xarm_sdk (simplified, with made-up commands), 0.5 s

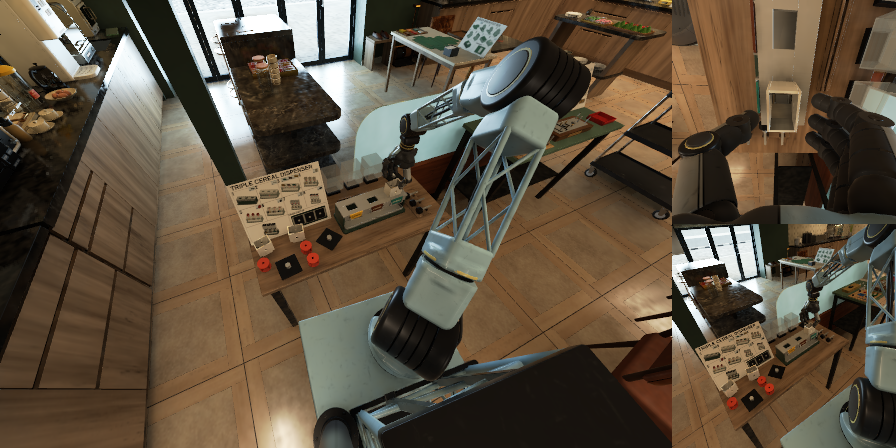R 701 -333 207, 5 1 -100, 99 12 5, 67, tips 0 -46 176, 30 44 178, 0 44 178, -30 44 178. Base. Camera 11 181 938, 57 -18 -80, -30 -96 0
arm.set_servo_cartesian([700.9, -332.7, 207.4, 177.4, -0.1, 96.6])
arm.set_gripper_position(375)
arm.move_thumb(0.0, -46.4, 175.7)
arm.move_index(30.3, 44.1, 178.2)
arm.move_middle(0.0, 44.2, 178.0)
arm.move_ring(-30.3, 44.4, 177.9)
base.move(0.0, 0.0, 0.0)

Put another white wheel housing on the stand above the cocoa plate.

arm.set_servo_cartesian([699.1, -315.2, 219.0, 177.5, -0.1, 96.6])
arm.set_gripper_position(380)
arm.move_thumb(0.0, -46.8, 175.7)
arm.move_index(30.3, 44.5, 178.2)
arm.move_middle(0.0, 44.6, 178.0)
arm.move_ring(-30.3, 44.8, 177.9)
base.move(0.2, 0.0, 0.0)
